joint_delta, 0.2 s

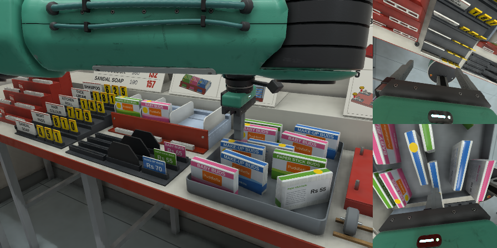R joints 73 85 -84 107 -95 78 -55, 472 -526 921, 1 0 -100, -98 22 -1, 0. L joints 76 45 -57 107 87 -115 58, 557 248 1102, 0 0 -100, 0 -100 0, 110. Torso joints 657. Base. Camera -194 -627 1226, 87 32 -38, 33 -94 -5

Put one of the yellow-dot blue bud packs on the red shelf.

R498504500507500498505500 L500500500499500500500500 B500500500
